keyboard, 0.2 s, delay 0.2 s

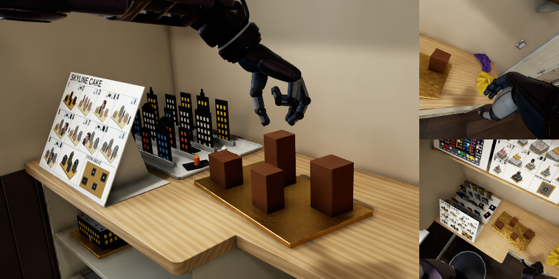R 89 199 699, 0 100 0, 100 0 3, 24, tips 13 21 105, 20 57 105, 5 58 105, -9 34 56, -18 32 50. Base. Camera 486, -2 31 95, 100 8 0

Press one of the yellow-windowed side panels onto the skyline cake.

> d41 f5 w8 e7 x3 thumb 0 -2 1 index 0 1 1 middle 0 1 1 ring 0 0 1 little 0 0 1
